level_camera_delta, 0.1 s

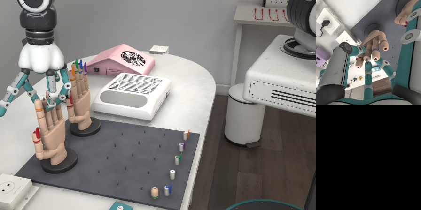R -281 388 700, -9 99 -6, 96 7 -28, 33, tips 0 -25 146, 111 -36 131, 14 19 146, -15 20 147, -112 -36 130. Camera 598, 0 50 87, 100 1 0

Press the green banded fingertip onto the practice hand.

R500491501500500500501t500500500i502499497m500500500r500500500l500500500
